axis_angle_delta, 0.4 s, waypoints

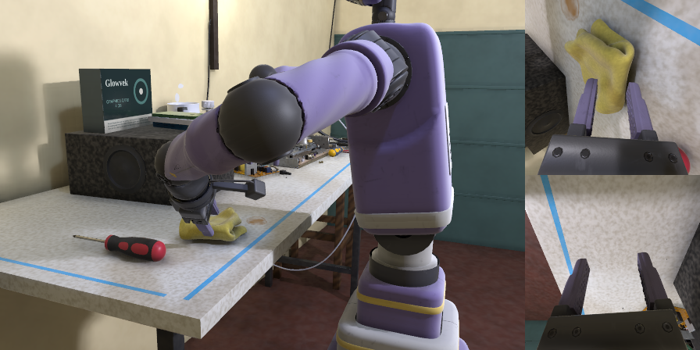R 335 -135 101, 0 0 -100, 99 15 0, 50. L 313 152 47, 12 -70 -70, -11 69 -71, 30. Camera -62 814 298, 38 -90 -22, -92 -39 0

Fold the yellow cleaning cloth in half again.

right position: 0.0 0.0 0.0
left position: 0.0 -0.3 3.8; rotation: 0.99 0.17 0.00 24.5
